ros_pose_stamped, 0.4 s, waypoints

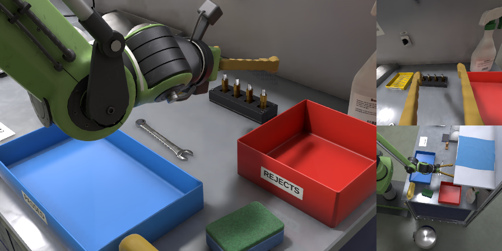R 764 21 164, 91 24 -34, 26 -97 0, 96. Camera 225 -467 482, 55 65 -52, 74 -67 -6
pose: {position: {x: 0.7641, y: 0.0208, z: 0.1641}, orientation: {x: -0.812, y: -0.108, z: -0.568, w: 0.073}}
gripper: {position: 0.0957}

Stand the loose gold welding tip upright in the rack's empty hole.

finished: true
